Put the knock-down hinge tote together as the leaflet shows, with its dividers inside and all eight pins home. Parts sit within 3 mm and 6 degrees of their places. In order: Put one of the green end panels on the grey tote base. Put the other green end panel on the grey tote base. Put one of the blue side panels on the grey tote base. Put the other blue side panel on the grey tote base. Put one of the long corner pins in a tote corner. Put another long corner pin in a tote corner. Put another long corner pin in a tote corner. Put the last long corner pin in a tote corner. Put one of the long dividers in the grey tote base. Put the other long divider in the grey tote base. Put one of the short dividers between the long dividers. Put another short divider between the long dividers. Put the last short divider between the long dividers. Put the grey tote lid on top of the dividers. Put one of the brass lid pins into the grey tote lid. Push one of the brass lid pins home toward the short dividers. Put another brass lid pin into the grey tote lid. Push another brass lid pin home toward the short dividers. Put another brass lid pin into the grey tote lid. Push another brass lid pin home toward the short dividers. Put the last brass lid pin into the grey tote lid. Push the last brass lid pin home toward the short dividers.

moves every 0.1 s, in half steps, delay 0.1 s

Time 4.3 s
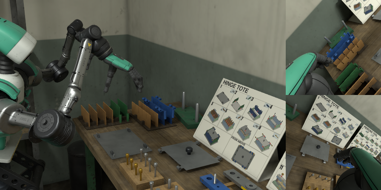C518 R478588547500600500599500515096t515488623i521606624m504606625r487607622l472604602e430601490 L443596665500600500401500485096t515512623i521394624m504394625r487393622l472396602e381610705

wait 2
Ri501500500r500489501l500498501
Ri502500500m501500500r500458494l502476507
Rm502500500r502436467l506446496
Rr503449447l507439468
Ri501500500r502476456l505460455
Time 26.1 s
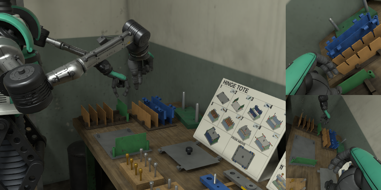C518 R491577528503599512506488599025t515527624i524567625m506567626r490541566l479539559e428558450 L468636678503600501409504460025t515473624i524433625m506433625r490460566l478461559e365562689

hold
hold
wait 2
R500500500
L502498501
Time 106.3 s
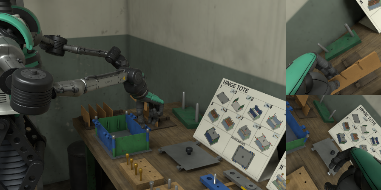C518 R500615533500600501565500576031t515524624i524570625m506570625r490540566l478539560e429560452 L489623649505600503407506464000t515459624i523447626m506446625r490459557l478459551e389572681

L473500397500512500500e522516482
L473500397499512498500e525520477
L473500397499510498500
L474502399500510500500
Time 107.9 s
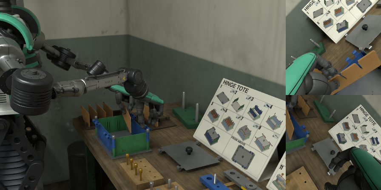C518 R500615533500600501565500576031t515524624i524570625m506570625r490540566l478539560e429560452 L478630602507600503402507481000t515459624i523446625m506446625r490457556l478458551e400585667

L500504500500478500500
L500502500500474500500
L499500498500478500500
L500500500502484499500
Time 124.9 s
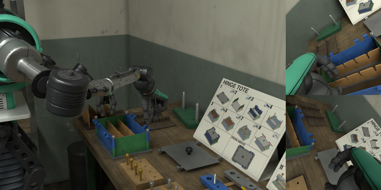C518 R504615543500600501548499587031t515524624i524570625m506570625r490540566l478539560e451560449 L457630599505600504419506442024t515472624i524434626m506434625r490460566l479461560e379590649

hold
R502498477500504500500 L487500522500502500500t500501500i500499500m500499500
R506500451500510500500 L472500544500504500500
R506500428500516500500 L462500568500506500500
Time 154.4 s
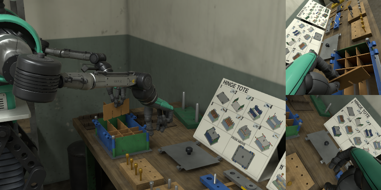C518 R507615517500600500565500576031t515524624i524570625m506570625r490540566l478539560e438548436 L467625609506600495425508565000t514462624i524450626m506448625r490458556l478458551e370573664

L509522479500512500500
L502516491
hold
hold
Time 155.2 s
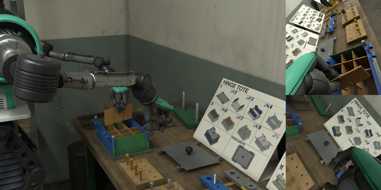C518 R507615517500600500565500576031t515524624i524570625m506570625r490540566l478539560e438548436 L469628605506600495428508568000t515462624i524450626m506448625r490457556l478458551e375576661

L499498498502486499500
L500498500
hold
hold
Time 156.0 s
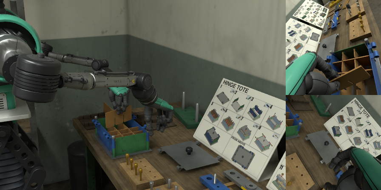C518 R507615517500600500565500576031t515524624i524570625m506570625r490540566l478539560e438548436 L470631605506600496423507564000t515462624i524450626m506448625r490457556l478458551e374577661

L499500498499526498500t504482493i498507497m499509495
L499500498499528498500
L500498500500528500500
L500498500500526500500
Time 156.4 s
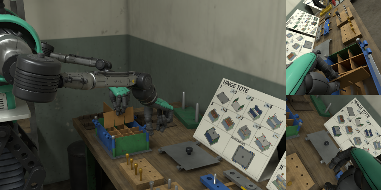C518 R507615517500600500565500576031t515524624i524570625m506570625r490540566l478539560e438548436 L469632605506600495437508577000t515462625i524451625m506448625r490457556l478458551e376577660

L500500500500520500500
L500502500501514502500e512494497
L500506500501508502500
L501514502i498505499m499508496
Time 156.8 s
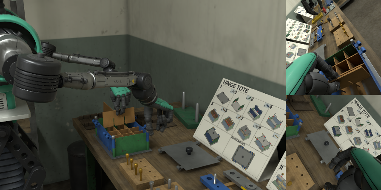C518 R507615517500600500565500576031t515524624i524570625m506570625r490540566l478539560e438548436 L469632605505600495448507585000t515463625i524451625m506449625r490457556l478458551e379577659

L500516500
L500514500
L500508500t504482493i498509497
hold
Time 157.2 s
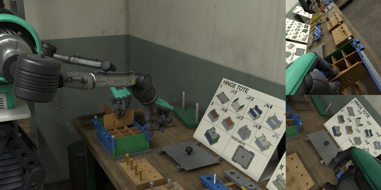C518 R507615517500600500565500576031t515524624i524570625m506570625r490540566l478539560e438548437 L470635605505600495449507585000t516461624i524448626m506448625r490457556l478458551e380577658

hold
hold
L499508498502508501500
L501516498503516503500
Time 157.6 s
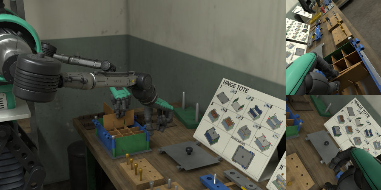C518 R507615517500600500565500576031t515524624i524570625m506570625r490540566l478539560e438548437 L470635605505600495449507586000t516461624i526449626m506448625r490457556l478458551e380577658

L502526499503514503500
L500534500502510501500
L500542500
L499542498
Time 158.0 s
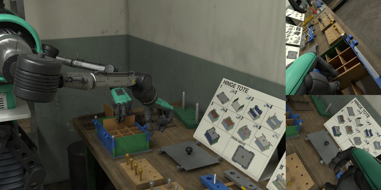C518 R507615517500600500565500576031t515524624i524570625m506570625r490540566l478539560e438548437 L470641605502600496457504590000t516461624i526449626m506448625r490457556l478458551e383579656

L500538500
L500534500t502486495i497506498m500506497
L500522500t501495498i499502499m500502499
L500508500t500501500i500499500m500499500
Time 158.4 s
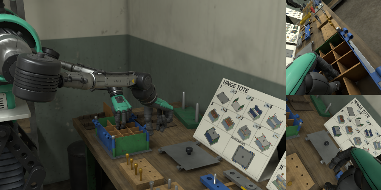C518 R507615518500600500565500576031t515524624i524570625m506570625r490540566l478539560e438548437 L470649605502600496457504590000t516462624i525449626m507448625r490457556l478458551e384583653

Lt500501500m500498500
Lt500501500i501497501m500497500
Lt500501499i501495501m500497500
Lt500504499i500492500m500494500r500501501l500501501
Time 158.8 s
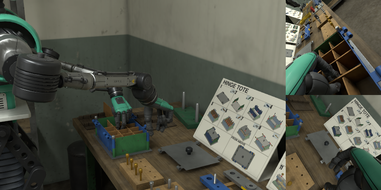C518 R507615517500600500565500576031t515524624i524570625m506570625r490540566l478539560e438548437 L470650605503600496457504590003t516465625i525449626m506446625r490457556l478458551e384583653

Lt500510500i499488499m500490500r500502504l501502505
Li500486499m500490500l500501503
Lt500505500i499490499r500501507l501502505
Lt499500500i499495500l500500503
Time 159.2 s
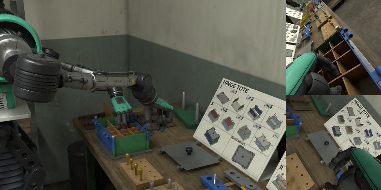C518 R507615517500600500565500576031t515524624i524570625m506570625r490540566l478539560e438548437 L470650605503600496457504590023t516474624i525436625m506436625r490459560l478459554e384583653

Li499499500r500500504
L500496500m500499500r500500502l500500502
L500470500m500499501r500500502
L501440502t500501500i500499500m500498500
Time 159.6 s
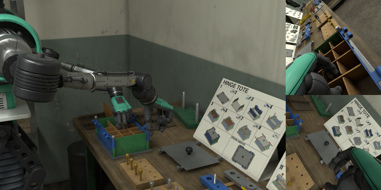C518 R507615517500600500565500576031t515524624i524570625m506570625r490540566l478539560e438548437 L470649605502600496457504590024t515473624i524433625m506434625r490459565l478460558e384583653

L496418509500494500500l501500501e491464529
L493412520500486500500m500499500
L487436538500474500500
L483470552498466501500l500501501
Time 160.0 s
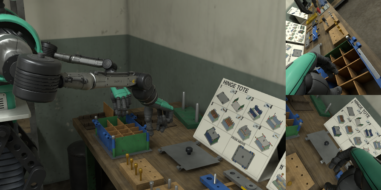C518 R507615517500600500565500576031t515524624i524570625m506570625r490540566l478539560e438548437 L469632608504600497451504587026t515474624i524433625m506433625r490459566l479460559e381576658

L483492560499462502500
L483498560500462500500
L483502560500462500500
L483502560500460500500
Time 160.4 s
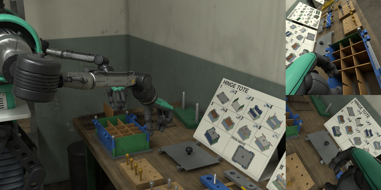C518 R507615518500600500565500576031t515524624i524570625m506570625r490540566l478539560e438548436 L465630620504600497429505570026t515474624i524433625m506432625r490459566l478461560e370573664

L485500560500460500500
L482500558500462500500
L483500560500462500500
L481502561500462500500
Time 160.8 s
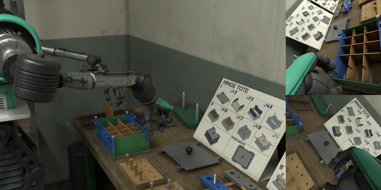C518 R507615517500600500565500576031t515524624i524570625m506570625r490540566l478539560e438548437 L461630633504600498411505546026t515474624i524433625m506432625r490459566l478461560e360569667

L482500558500460500500
L483500560500460500500
L483500560500462500500
L483502560500462500500
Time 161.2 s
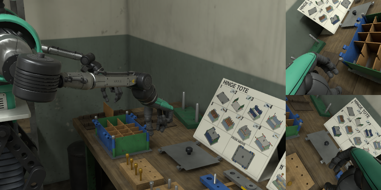C518 R507615517500600500565500576031t515524624i524570625m506570625r490540566l478539560e438548437 L458631646505600499402505519026t515474624i524433625m506432625r490459566l478461560e352566669

L484500558502462499500
L484500558502460499500e482484503
L484506558500460500500
L486512555500462500500
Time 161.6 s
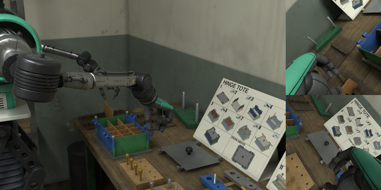C518 R507615517500600500565500576031t515524624i524570625m506570625r490540566l478539560e438548437 L454631659505600501401505490026t515474624i524433625m506432625r490459566l478461560e347563669

L486526549500464500500
L488538540500466500500
L491542527500472500500
L493536514502482499500
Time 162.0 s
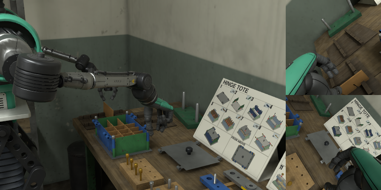C518 R507615517500600500565500576031t515524624i524570625m506570625r490540566l478539560e438548437 L451637669505600502407505464026t515474624i524433625m506432625r490459566l478461560e345564669

L498522507502492499500
hold
hold
hold
L502518499501500502500
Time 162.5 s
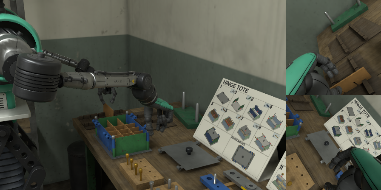C518 R507615517500600500565500576031t515524624i524570625m506570625r490540566l478539560e438548437 L451641670505600503409506459026t515474624i524433625m506433625r490459566l478461560e346566668

L504536501
L502542501
L500534500t500497500i500503500m500503500
L500520500t500495500i500505500m500505500
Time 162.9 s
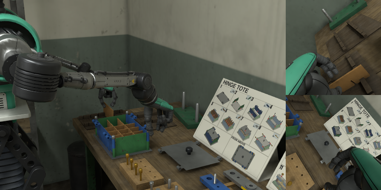C518 R507615517500600500565500576031t515524624i524570625m506570625r490540566l478539560e438548437 L451647670504600503409505459026t515474624i524433625m506433625r490459566l478461560e347569667

L500508500i500505500m500505500
Lt500496500i500505500m500505500
Lt500496500i500505500m500505500
L500500500t500496500i500504500m500504500
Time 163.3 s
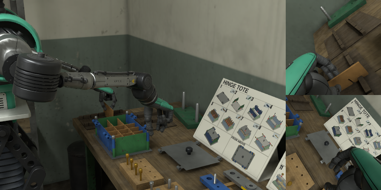C518 R507615517500600500565500576031t515524624i524570625m506570625r490540566l478539560e438548437 L451650670504600503409505459016t515469624i524438625m506438625r490459566l478461560e348571667

Lt500496500i500505500m500505500
Lt500496500i500505500m500505500
Lt500496500i500506500m500505500
Lt500496500i500506500m500506500
